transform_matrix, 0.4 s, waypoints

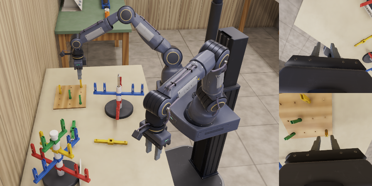R 545 -422 97, 0 0 -100, -25 -97 0, 33. L 468 438 272, 0 0 -100, 31 -95 0, 34. Base. Camera 818 1098 1071, -32 -74 -59, -92 38 3
right matrix: 0.968 -0.252 -0.002 0.545 -0.252 -0.968 0.002 -0.422 -0.002 -0.001 -1.000 0.097; gripper: 0.033
left matrix: 0.950 0.313 0.000 0.468 0.313 -0.950 0.000 0.438 0.000 0.000 -1.000 0.272; gripper: 0.034
base: 0.000 0.000 0.000

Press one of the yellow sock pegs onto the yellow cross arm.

right matrix: 0.968 -0.252 0.002 0.545 -0.252 -0.968 0.003 -0.422 0.002 -0.004 -1.000 0.089
left matrix: 0.950 0.313 0.001 0.468 0.313 -0.950 -0.001 0.437 0.000 0.001 -1.000 0.272
